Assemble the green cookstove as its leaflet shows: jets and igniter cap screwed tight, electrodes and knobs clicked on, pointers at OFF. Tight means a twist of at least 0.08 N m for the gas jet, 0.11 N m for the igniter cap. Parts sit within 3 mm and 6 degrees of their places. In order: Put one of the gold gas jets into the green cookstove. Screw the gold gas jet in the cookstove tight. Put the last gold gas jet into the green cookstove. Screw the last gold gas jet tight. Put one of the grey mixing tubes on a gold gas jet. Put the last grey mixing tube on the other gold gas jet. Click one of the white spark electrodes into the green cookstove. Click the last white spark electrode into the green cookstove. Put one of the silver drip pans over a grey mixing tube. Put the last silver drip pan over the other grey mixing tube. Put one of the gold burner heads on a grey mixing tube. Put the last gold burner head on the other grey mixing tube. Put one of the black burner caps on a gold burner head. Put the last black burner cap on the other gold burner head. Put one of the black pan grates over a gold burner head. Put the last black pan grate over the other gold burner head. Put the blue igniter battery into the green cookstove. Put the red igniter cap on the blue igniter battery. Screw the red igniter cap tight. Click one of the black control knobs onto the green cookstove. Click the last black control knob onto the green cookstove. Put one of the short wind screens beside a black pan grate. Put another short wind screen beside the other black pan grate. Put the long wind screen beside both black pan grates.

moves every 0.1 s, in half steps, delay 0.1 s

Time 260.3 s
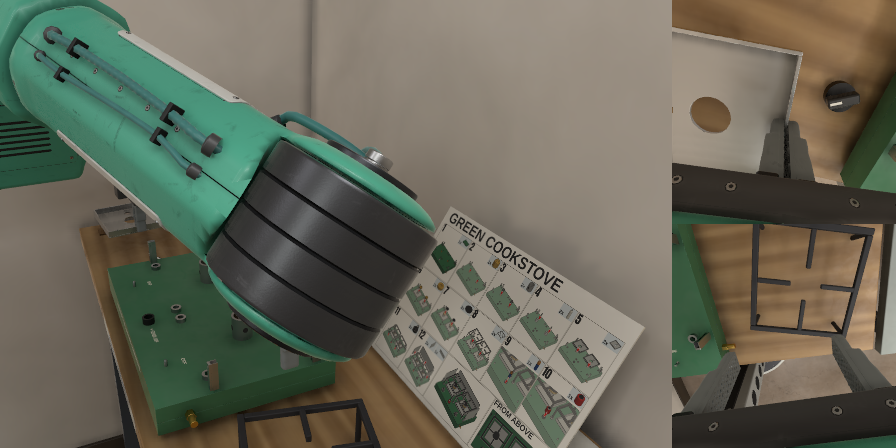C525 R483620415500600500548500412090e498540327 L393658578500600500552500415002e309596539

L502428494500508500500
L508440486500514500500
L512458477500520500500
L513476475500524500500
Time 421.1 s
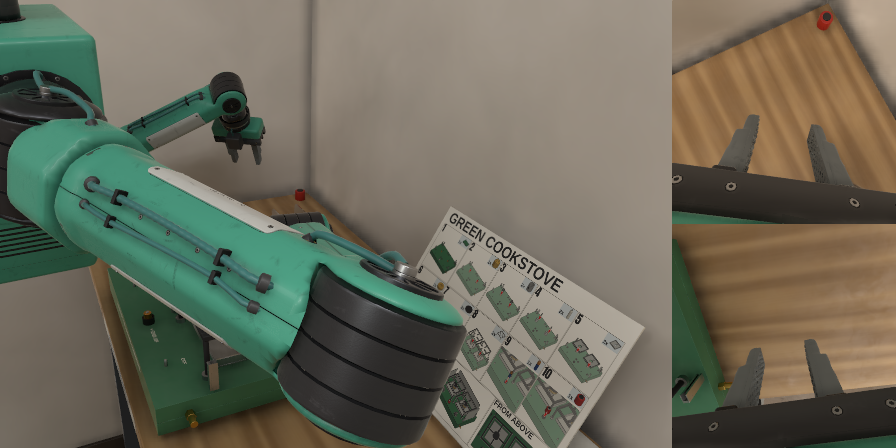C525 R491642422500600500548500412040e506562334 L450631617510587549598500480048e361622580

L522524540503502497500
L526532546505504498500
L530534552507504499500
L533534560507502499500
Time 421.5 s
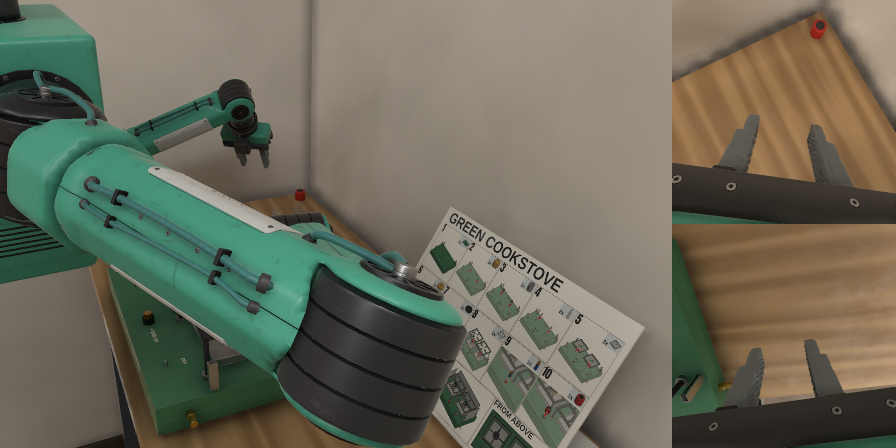C525 R491642422500600500548500412040e506562334 L455636625511585551598500478048e363622580

L533536560508504497500
L533538560508504497500
L533538560507504499500
L534534562508504497500
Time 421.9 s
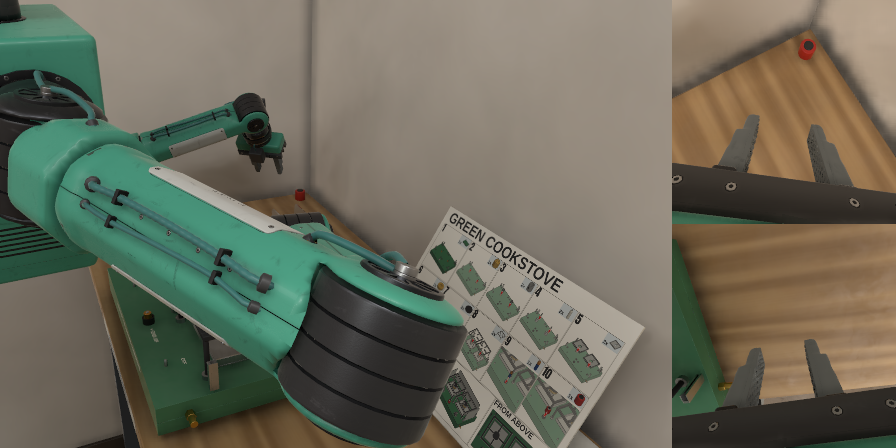C525 R491642422500600500548500412040e506562334 L463645638513583555597500476048e369622581

L533536560508504497500
L532536557508504497500
L530536556508504497500
L530538556505504498500
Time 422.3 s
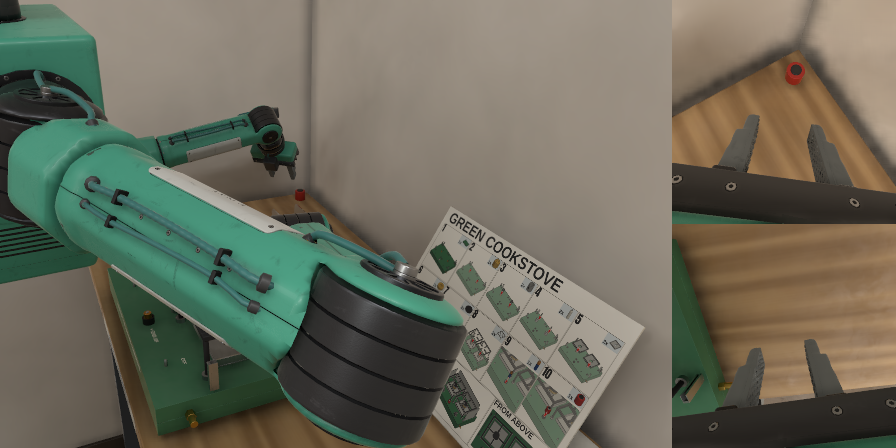C525 R491642422500600500548500412040e506562334 L470653652516579559596500473048e377621581

L527540555505502498500
L521542552505502498500
L514542543
L511538535
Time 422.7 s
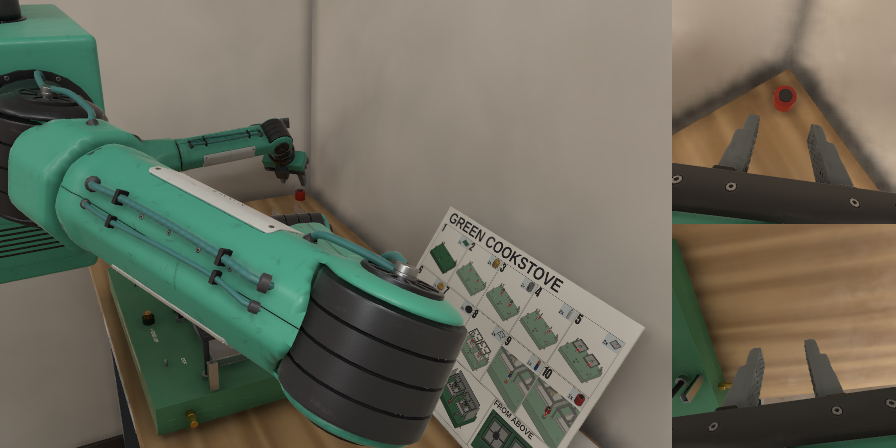C525 R491642422500600500548500412040e506562334 L476663664518577561596500472048e388619581

L507530525
L504520517
L501508507
hold
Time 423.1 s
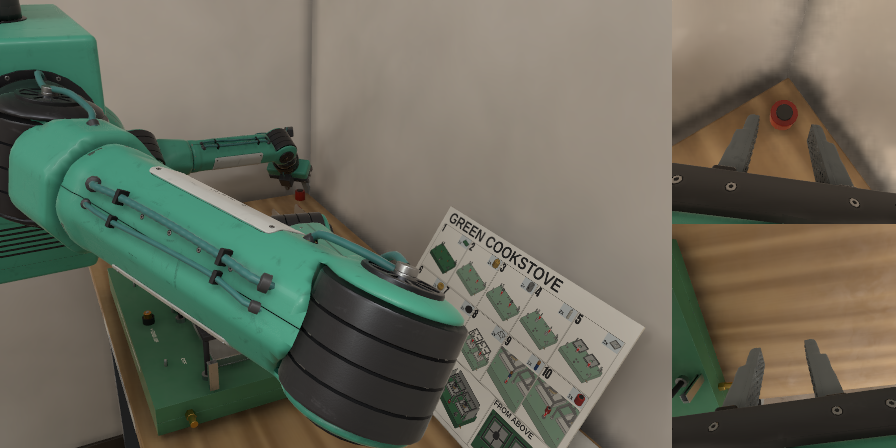C525 R491642422500600500548500412040e506562334 L478670671518577561596500471048e395617581

L498498499
hold
hold
L499500502
L498504504
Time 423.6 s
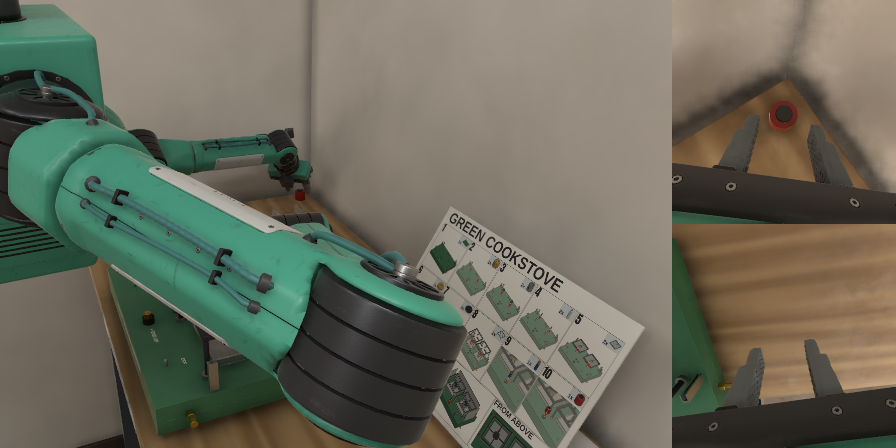C525 R491642422500600500548500412040e506562334 L479671671518577561596500471048e395617580

L498504506
L498504506
L499506506
L499506506
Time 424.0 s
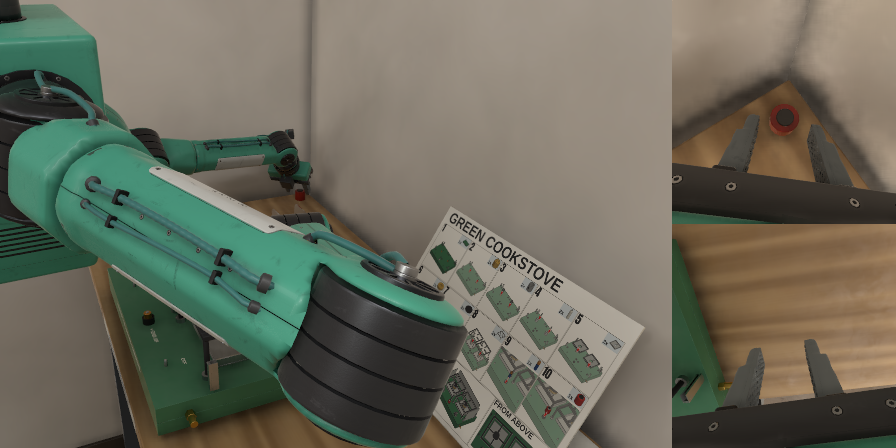C525 R491642422500600500548500412040e506562334 L479672673518577561596500471048e397616581

L499506506
L501506507
L501506507
L500506504
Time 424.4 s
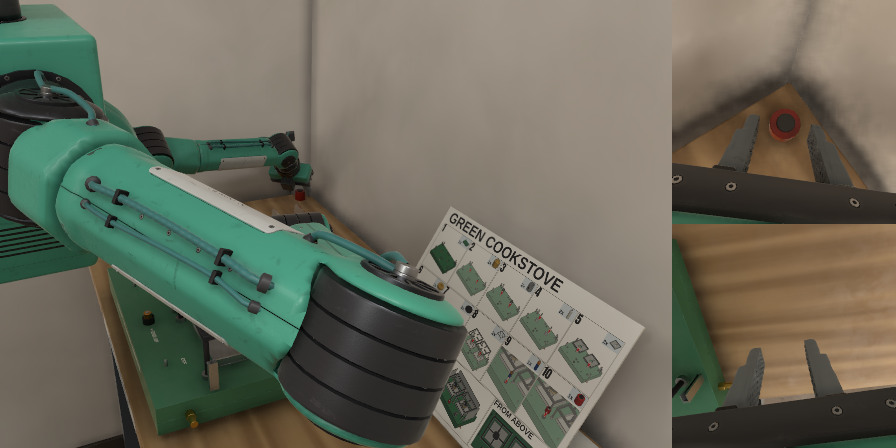C525 R491642422500600500548500412040e506562334 L479674675518577562596500471048e399615581

L500504504
L499504506
L499506506
L498506504
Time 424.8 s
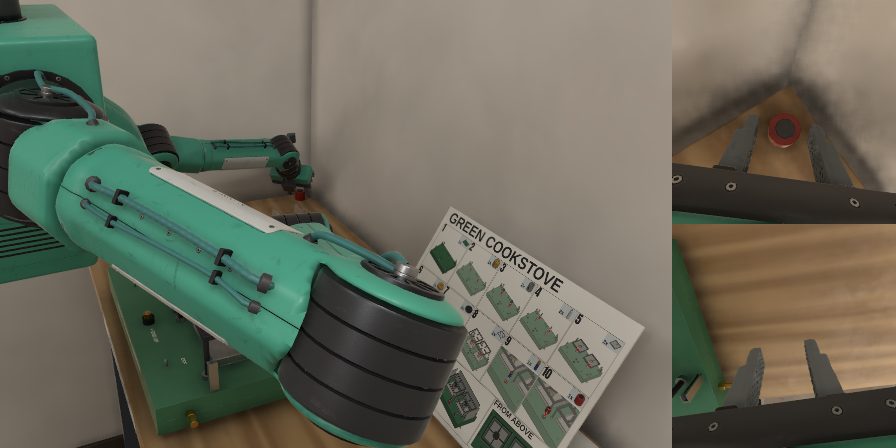C525 R491642422500600500548500412040e506562334 L480676676518577561596500471048e402613581

L498502504
hold
hold
hold
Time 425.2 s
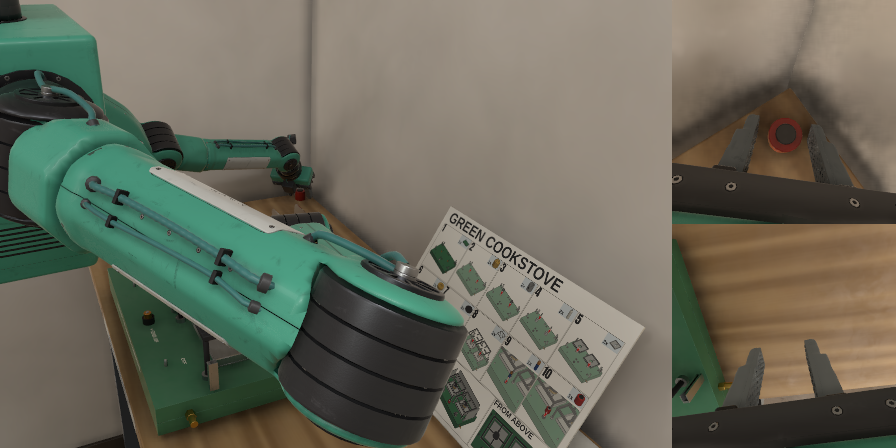C525 R491642422500600500548500412040e506562334 L480677677518577562596500471048e404612581

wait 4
L497496497500500500460
L497496497500500500460
L498498499500500500460
L498498499500500500490
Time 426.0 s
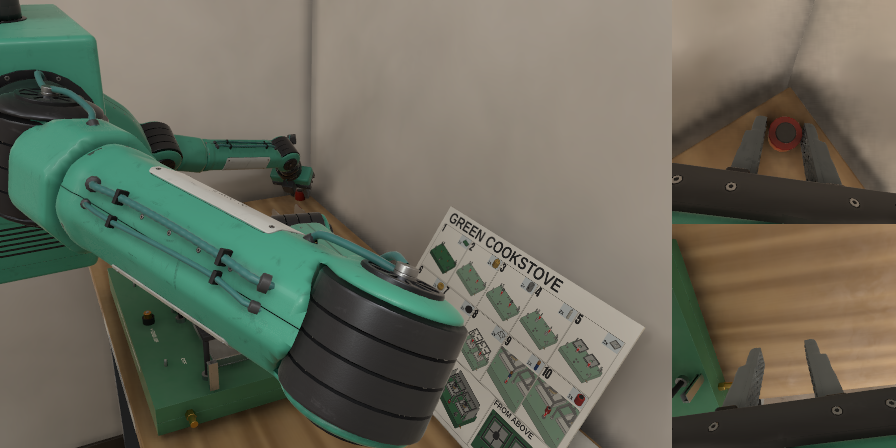C525 R491642422500600500548500412040e506562334 L480677677518577561596500471029e404612580

L498498499500500500490
L498496499500500500490
hold
hold
L497498497
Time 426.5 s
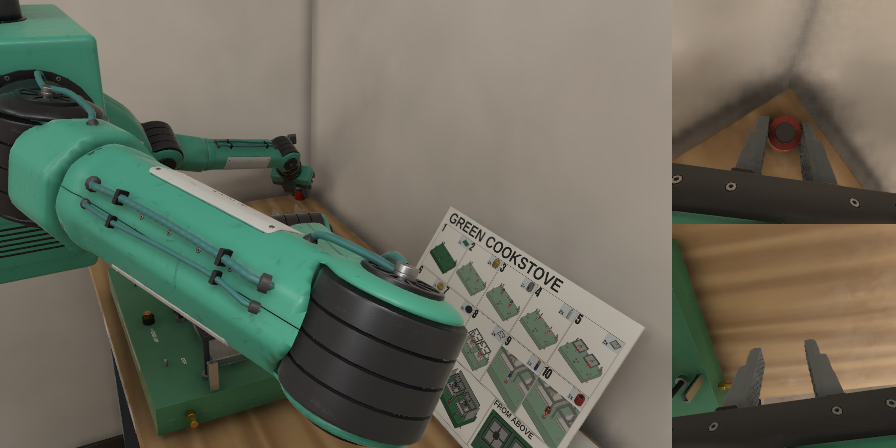C525 R491642422500600500548500412040e506562334 L480677677518577561596500471029e404612581

hold
hold
hold
L496486494
L493476486
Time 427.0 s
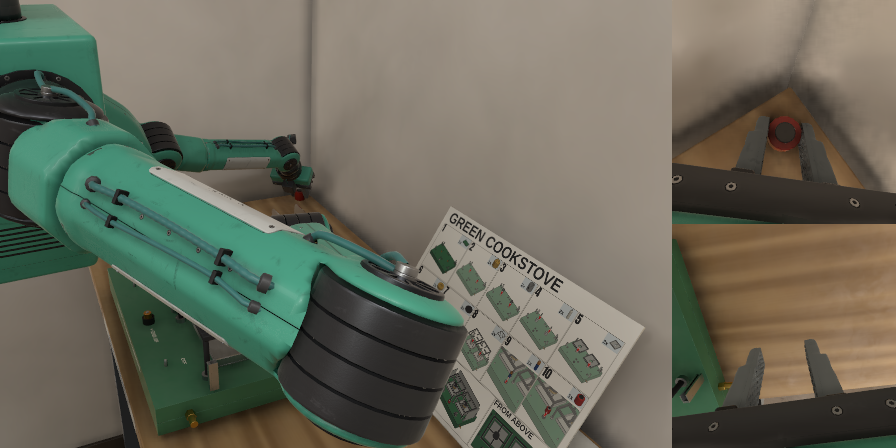C525 R491642422500600500548500412040e506562334 L480677677518577561596500471029e404612581

L486480472e460516502
L480490459
L476496449
L475498446
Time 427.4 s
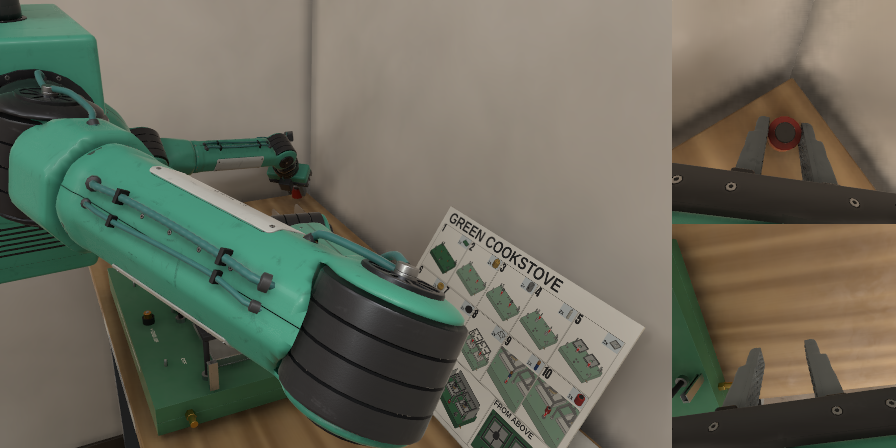C525 R491642422500600500548500412040e506562334 L477673671518577562596501471029e394617581

L476500444
L474500443
L475500441
L472498443
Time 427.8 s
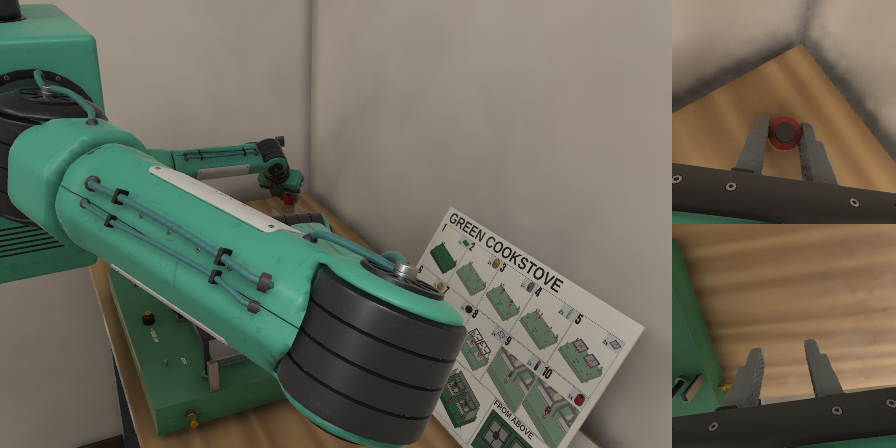C525 R491642422500600500548500412040e506562334 L472673659518577561596500471029e382623578

L472496444
L473498447
L477502451
L480506461
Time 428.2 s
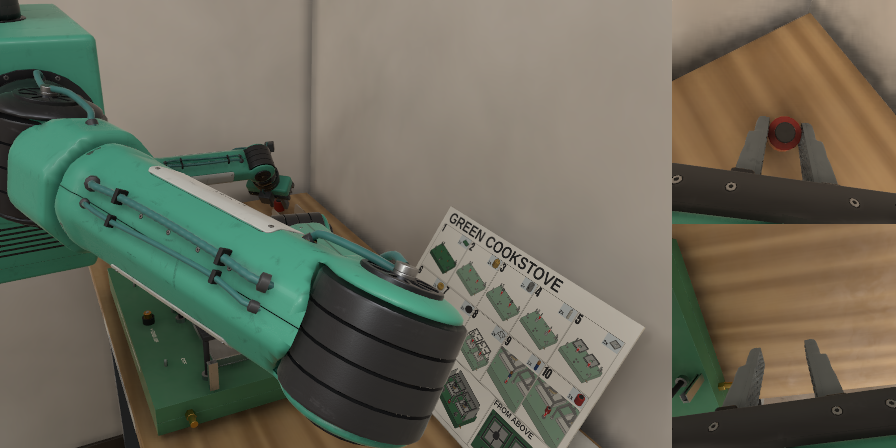C525 R491642422500600500548500412040e506562334 L466673647518577561596500471029e371627575

L488510473
L494514484
L497510492
L499502497
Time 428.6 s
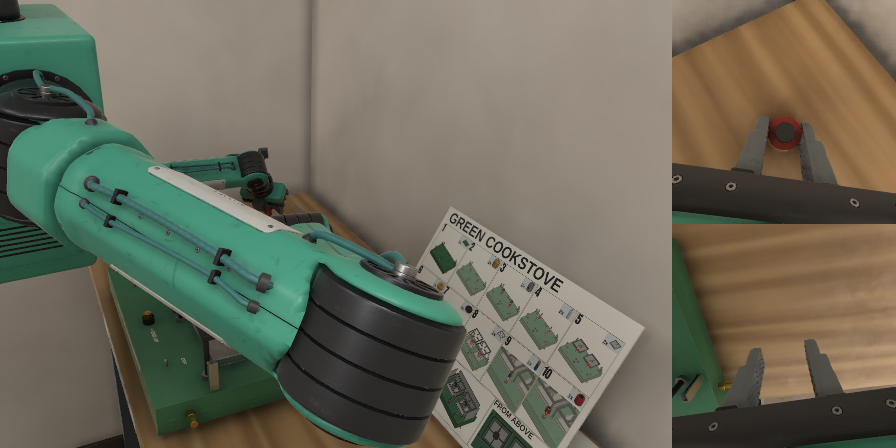C525 R491642422500600500548500412040e506562334 L464675640518577561596500471029e367629572

hold
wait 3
L498500499
L498502499
L498502499
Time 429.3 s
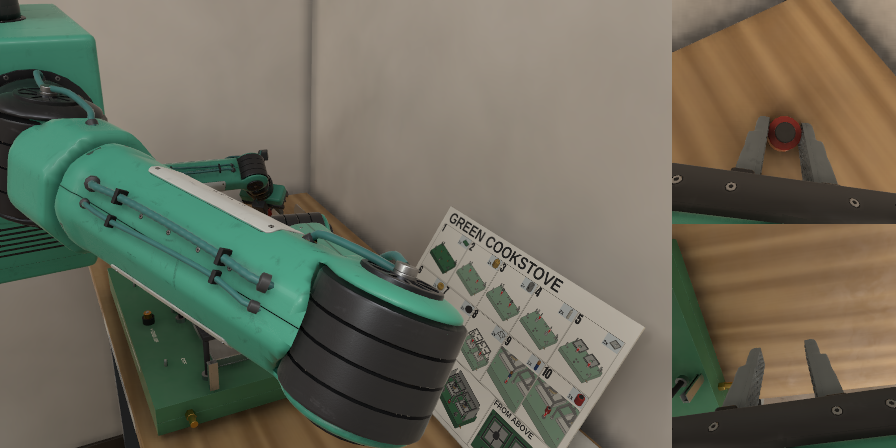C525 R491642422500600500548500412040e506562334 L464676640518577561596500471029e367630572

L498502499
hold
L499500497
hold
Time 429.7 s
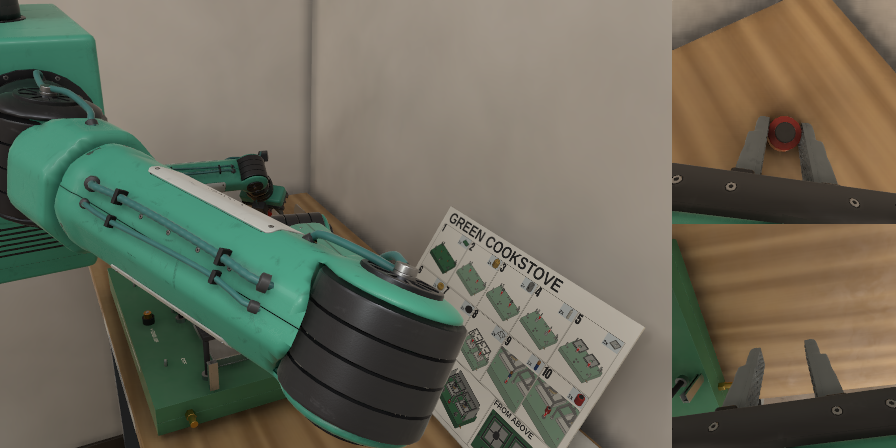C525 R491642422500600500548500412040e506562334 L464677640518577561596500471029e367630572

hold
hold
L498500499500500500515
hold
hold
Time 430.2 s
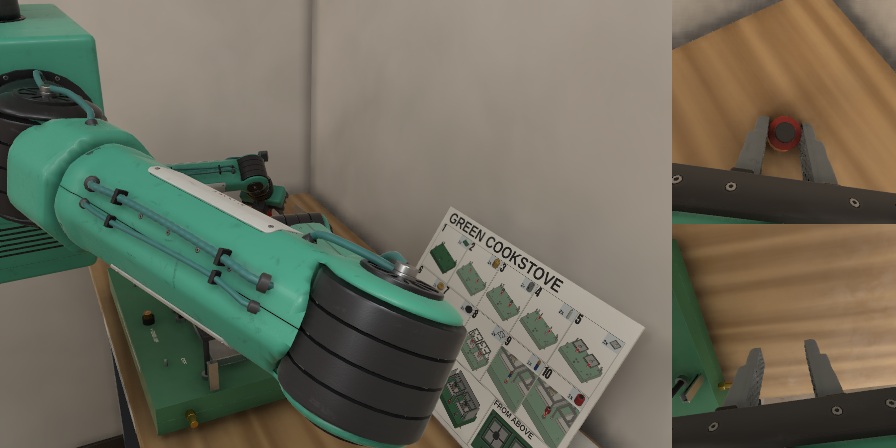C525 R491642422500600500548500412040e506562334 L464677640518577562596500471038e367630572

hold
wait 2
L498498499493500501500
L498498499486500503500e513488514
L498496499480500507500
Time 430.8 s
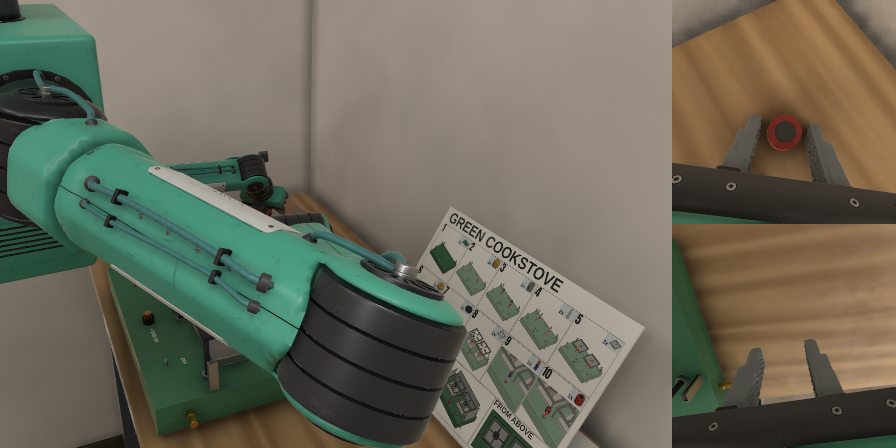C525 R491642422500600500548500412040e506562334 L464677640518578560596500471044e368630572

L497498497475500509500
L499498497471500507500
L499498497468500508500
L497496497467500510500
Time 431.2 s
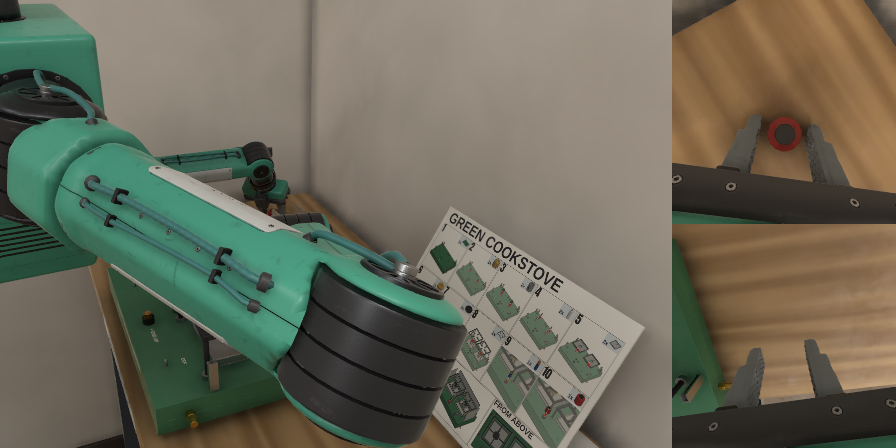C525 R491642422500600500548500412040e506562334 L464677640513589545596500471044e372626576

L498498495467500510500
L498500495468498508500
L498498495468498508500
L499496497470500509500
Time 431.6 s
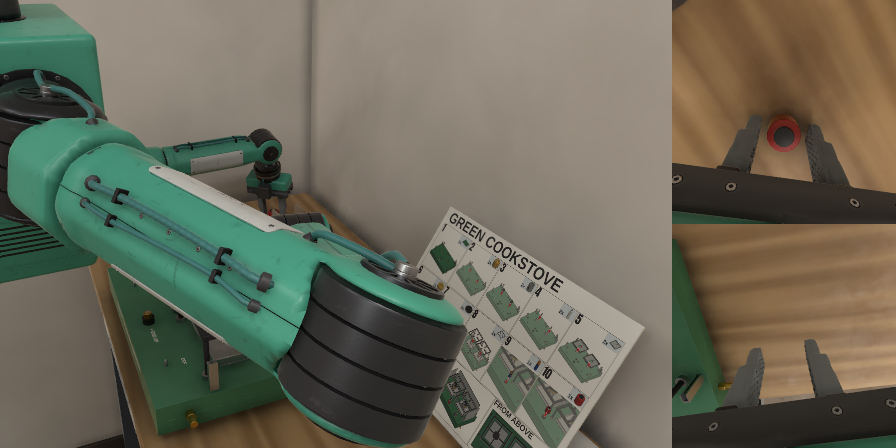C525 R491642422500600500548500412040e506562334 L464677639507597521596500472044e380623579

L499494497475500507500
L499496497482500506500
L497498497490500504500
L497498497495500502500
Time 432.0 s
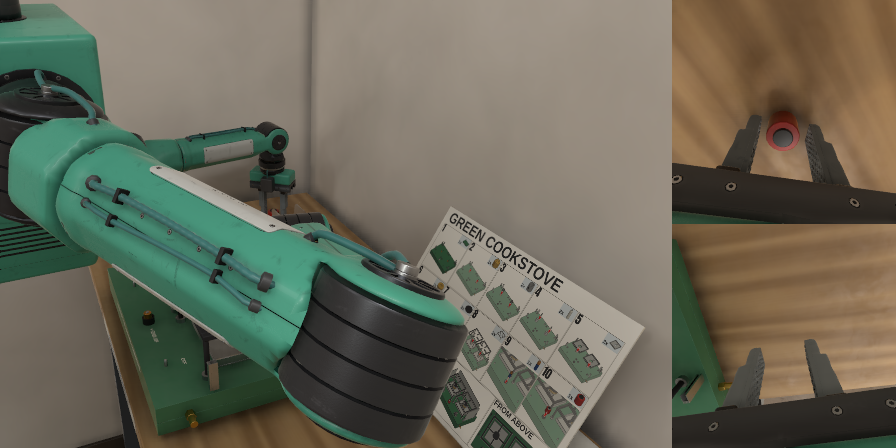C525 R491642422500600500548500412040e506562334 L464677639501600503596500472044e389618581

hold
hold
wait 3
L497498501
hold
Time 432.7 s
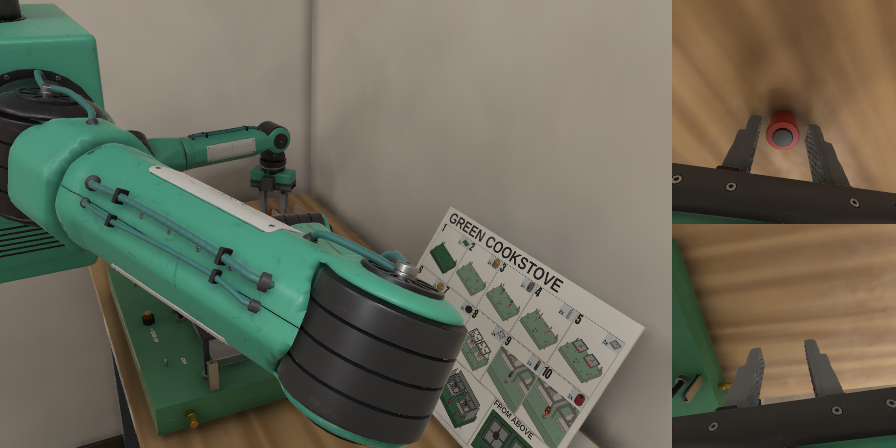C525 R491642422500600500548500412040e506562334 L464677638500600500596500472044e390618581

hold
hold
L498500499500500500492
hold
L499498497
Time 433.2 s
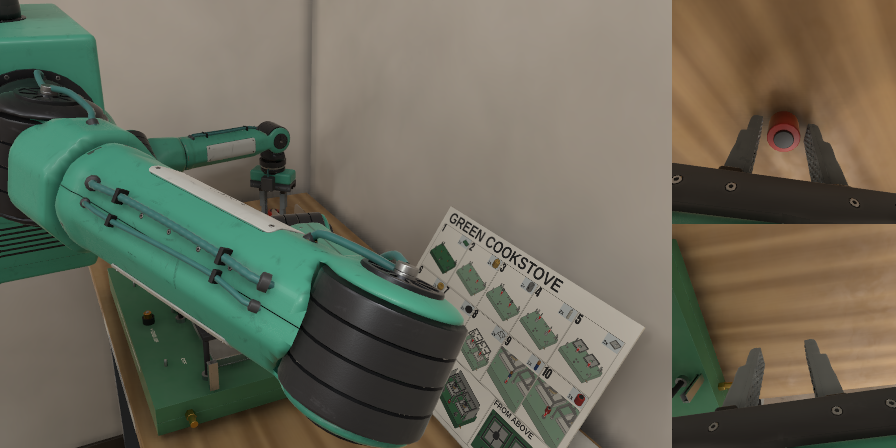C525 R491642422500600500548500412040e506562334 L464677639500600500596500472036e390618581

hold
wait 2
L498498499500500500464
hold
hold
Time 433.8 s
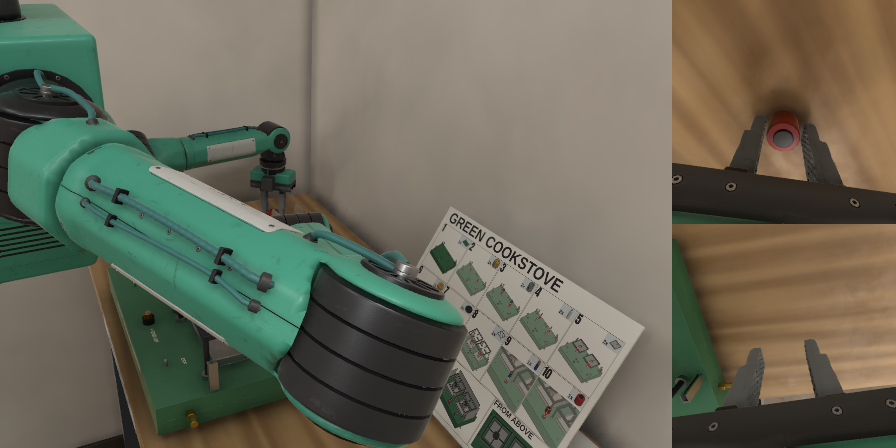C525 R491642422500600500548500412040e506562334 L464677639500600500596500472029e390618581

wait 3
R498496499 L498494499
R498486499e503490503 L498486499e504486502
R498474499e503476503 L498474499e504472502
R498464499e503466503 L498462499e504462500
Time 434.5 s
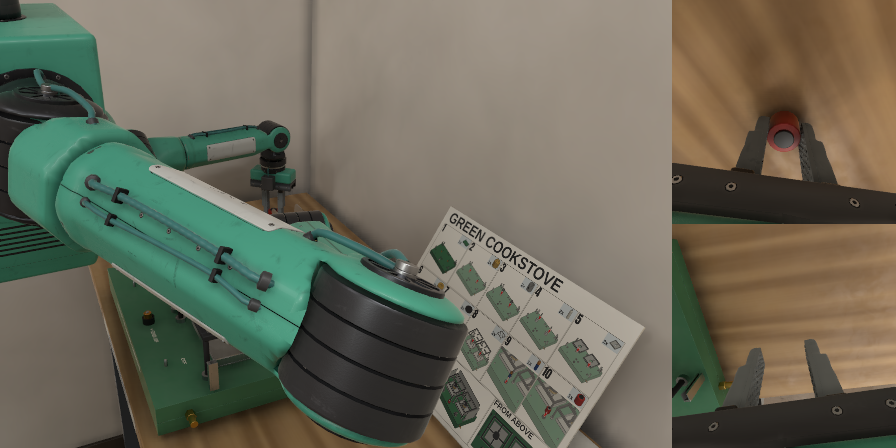C525 R491641422500600500548500412040e506561334 L464676639500600500596500472029e390617581

R498454499e502462501 L499452497e504460500
R498450499e500458500 L499448497e504458502
R498456499e501460503 L498456499e504460500
R498462499e503464503 L498464499e505460498
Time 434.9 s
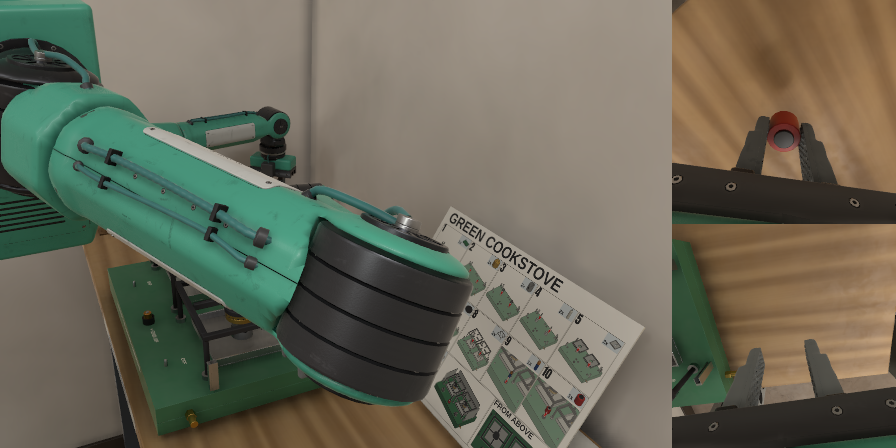C525 R491631422500600500548500412040e506552334 L464666639500600500596500472029e389608582

R498462499e503464503 L498462499e504460500
R498464499e503464503 L498462499e504462500
R498464499e503464503 L496462498e505462498
R499458497e501460503 L497458497e505458498
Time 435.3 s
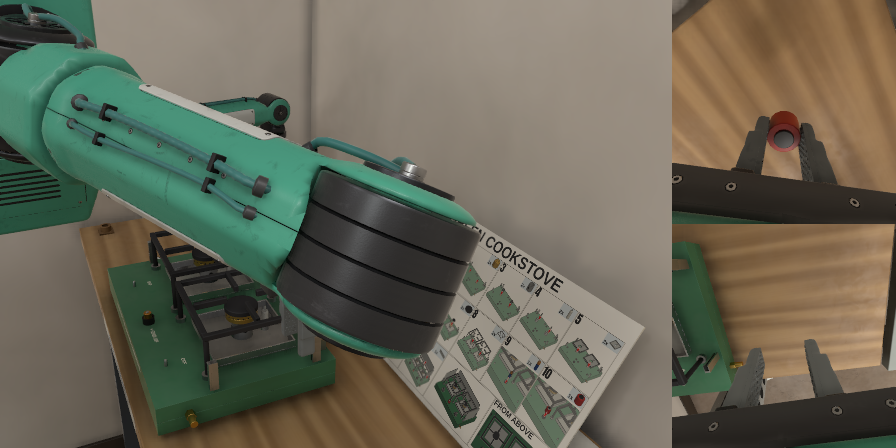C525 R491623422500600500548500412040e506544334 L464658639500600500596500472029e389600582

R499458497e501460503 L499456497e504456500
R496460498e503460503 L498458499e506458501
R498462499e503462503 L498460499e506460501
R498460499e503464503 L498460499e506460501
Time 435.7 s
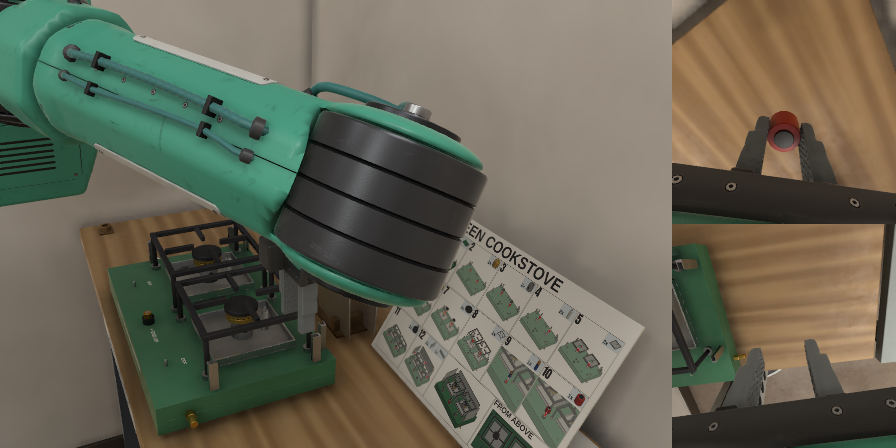C525 R491614422500600500548500412040e506535334 L464649639500600500596500472029e389591582

R498460499e503464503 L498460499e507460499
R498460499e503462503 L498460499e505460498
R498464499e503462503 L499464497e505460498
R496474498e504466506 L499472497e507462499
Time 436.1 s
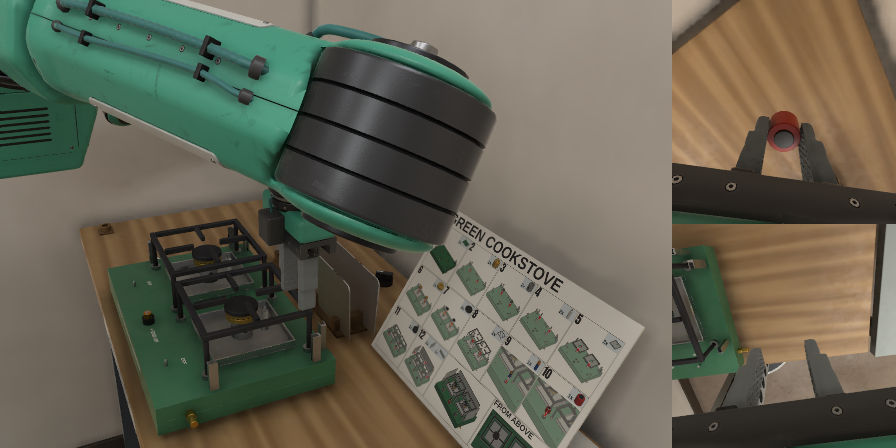C525 R491606422500600500548500412040e506526334 L464641639500600500596500472029e390583582

R497486497e504480506 L498484499e508474497
L498494499
hold
hold
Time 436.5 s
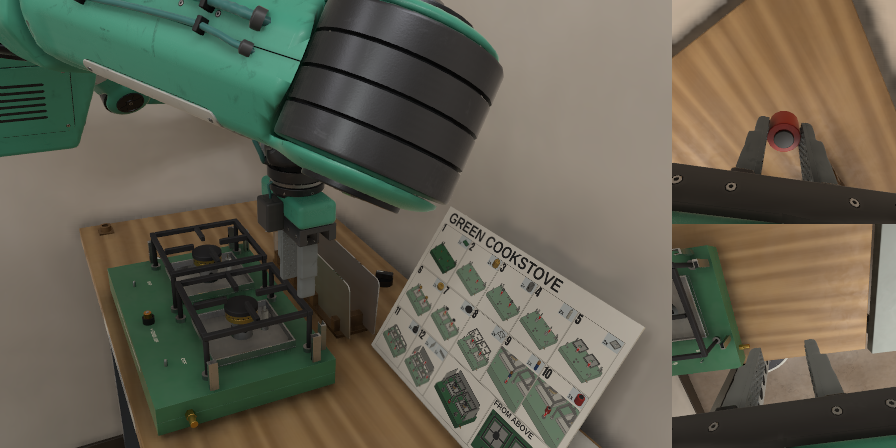C525 R490602422500600500548500412040e506522334 L464637639500600500596500472029e390577581

R498496499
hold
R498498499 L489496491
L477496477500496500500
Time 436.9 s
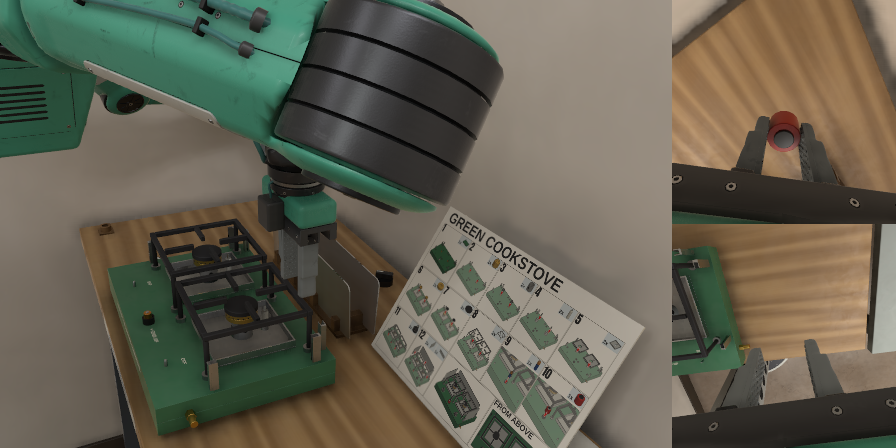C525 R491602422500600500548500412040e506522334 L464637639500600500596500472029e390578581

L464498463500492500500
L451498453500490500500
L441496444500490500500
L438498437498488499500
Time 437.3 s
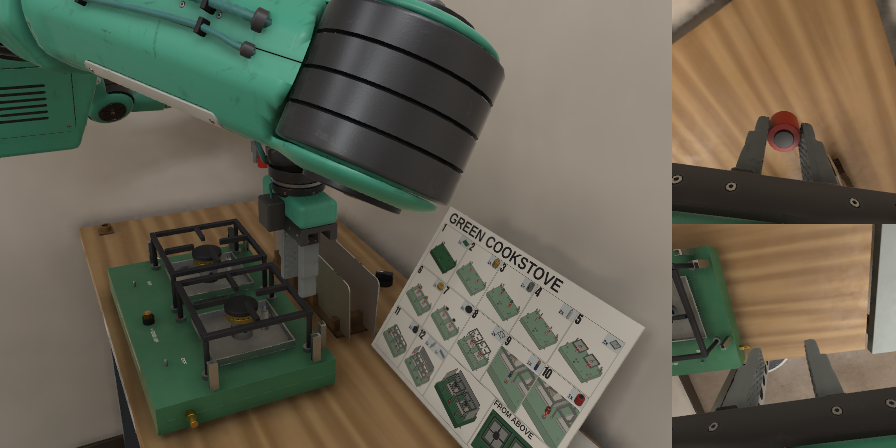C525 R491602422500600500548500412040e506522334 L457637631500600501597500477029e379583579

L437500434498488499500
L438498437499488502500
L440498437499488502500
L437500438498488499500
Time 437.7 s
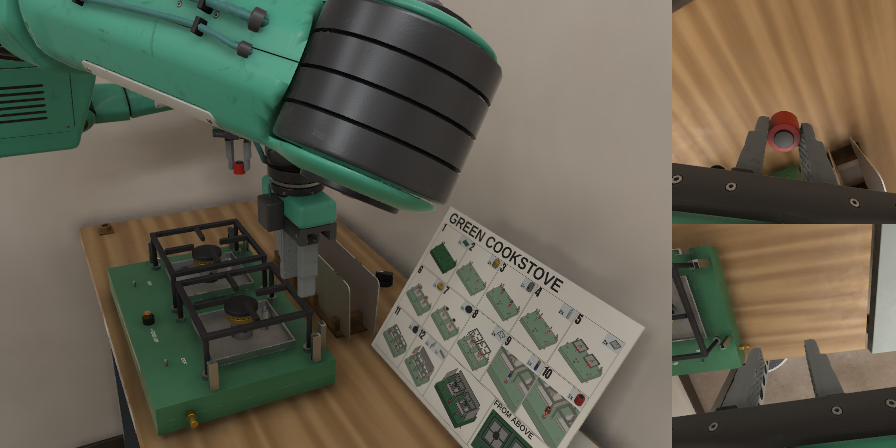C525 R491602422500600500548500412040e506522334 L443637618500600501599500486029e361588573

L435500438498486499500
L436498436499486502500
L439498435499488502500
L440498437500488500500
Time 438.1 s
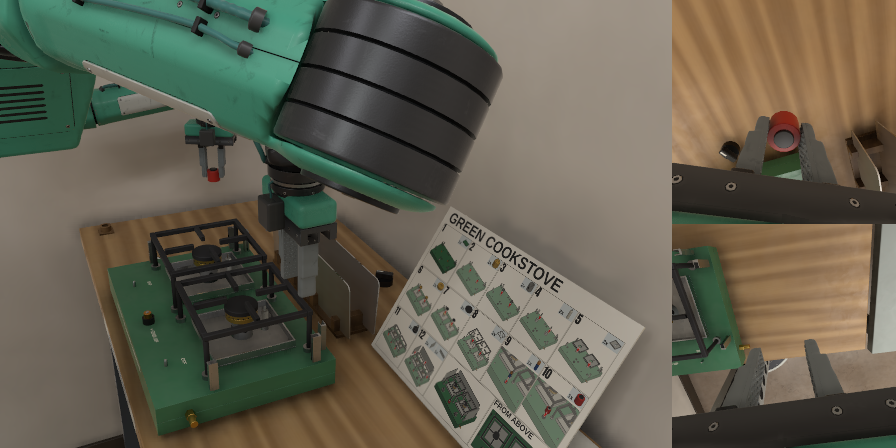C525 R491602422500600500548500412040e506522334 L429637604500600500600500496029e345591565

L438500437500488500500
L440502431499488502500e437498458
L452502425499486502500
L463504419500484500500
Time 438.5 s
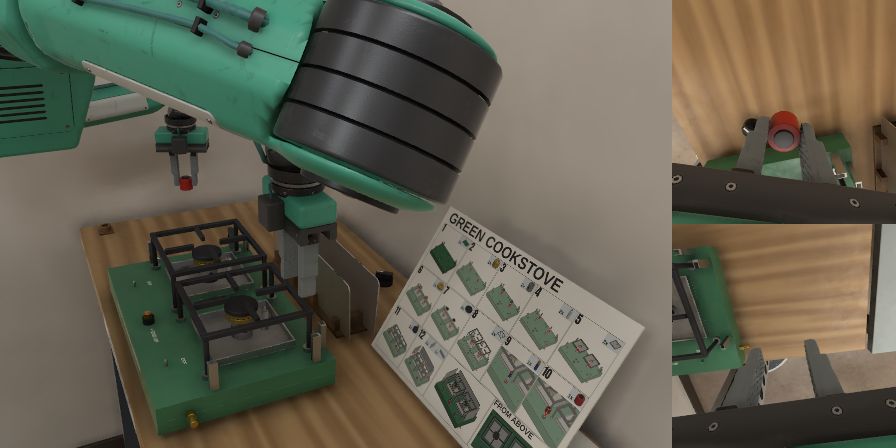C525 R491602422500600500548500412040e506522334 L416637589500600501600500505029e330591556

L471508416500484500500
L475508415500486500500
L473506415498486499500
L473504415498484499500
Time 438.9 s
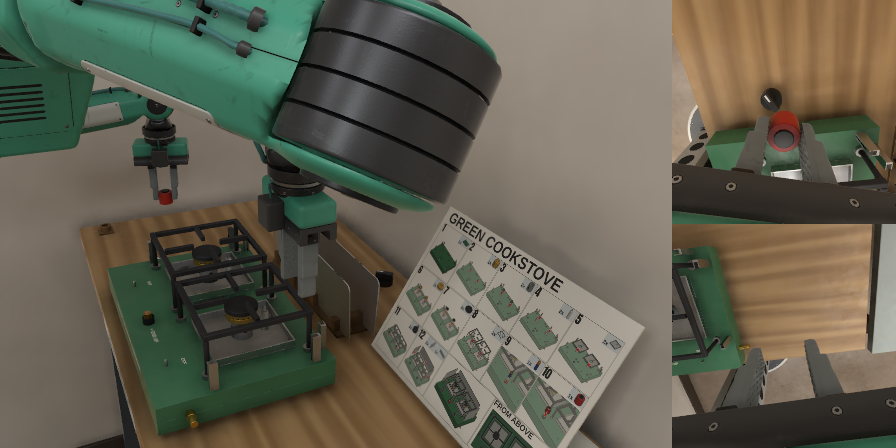C525 R491602422500600500548500412040e506522334 L409638571500600501599500517029e321593543

L473504415499484502500
L473506415499484502500
L475506415500484500500
L476506418500486500500
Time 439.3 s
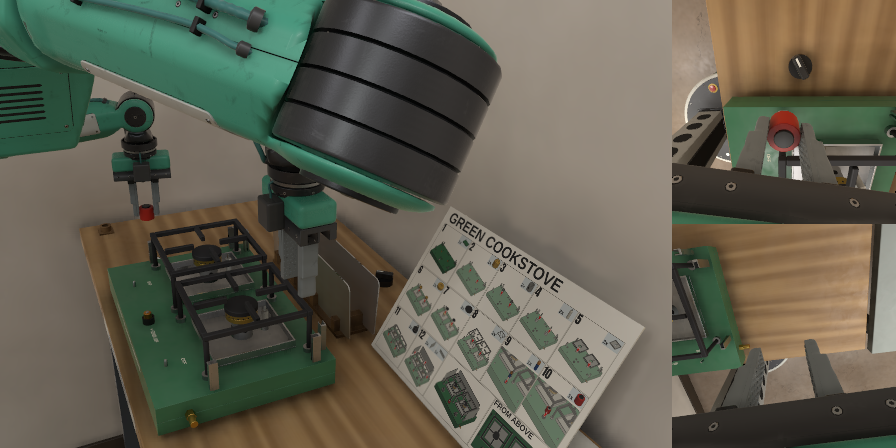C525 R491602422500600500548500412040e506522334 L404640552500600500596500529029e315594528

L482508419500488500500e479494441
L492510416500488500500e488498443
L507512416498492499500
L524514419
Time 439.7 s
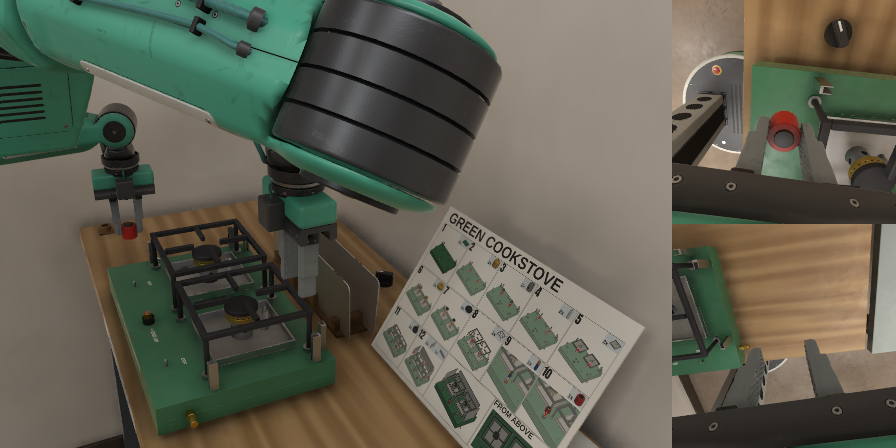C525 R491602422500600500548500412040e506522334 L401642534500600501592500538029e310594514

L534512421
L535508424500500500500
L535508424e532520461
L536510422e535518463
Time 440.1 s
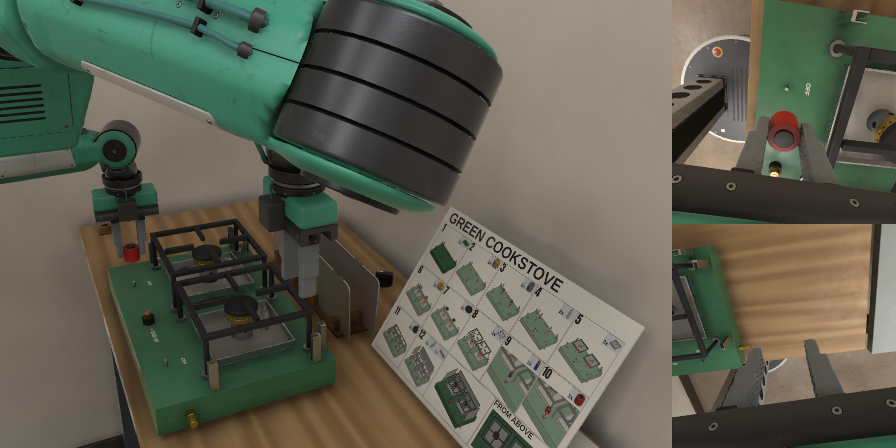C525 R491602422500600500548500412040e506522334 L408644516500600500592500540029e316598503

L537512422e538516457
L539510423e541516454
L533516433e533512464
L523526451e522506474
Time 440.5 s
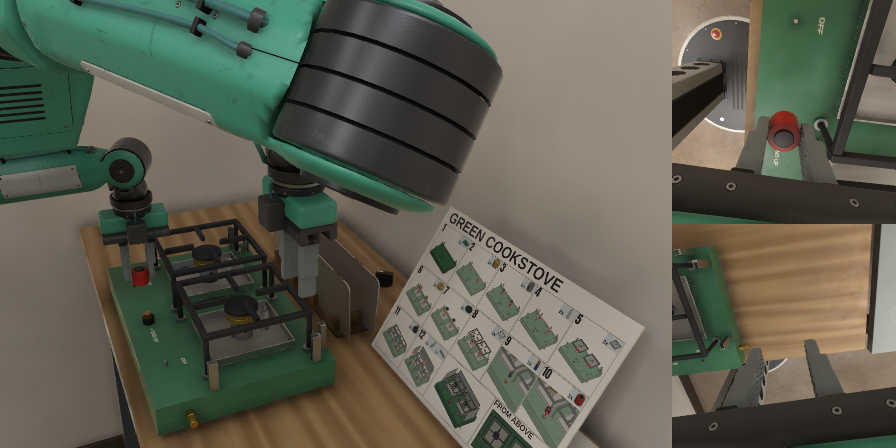C525 R491602422500600500548500412040e506522334 L416647499499600500592500540029e324601494

L512530472e511502485
L500530489e502500496
L496522498
hold
